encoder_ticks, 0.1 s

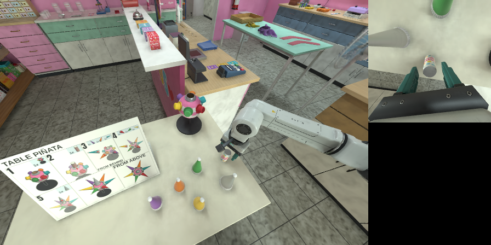R joints 81 63 -103 112 -119 89 -78, 672 -105 864, 0 0 -100, 93 38 0, 59. Torso joints 484. Base. Head -20 52. Camera 513 169 1398, 58 -21 -79, -34 -94 0
2965,2767,882,3319,693,3065,1162,59,484,0,0,2048,1821,2639

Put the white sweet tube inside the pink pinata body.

2965,2768,881,3321,693,3065,1163,19,484,0,0,2048,1822,2637
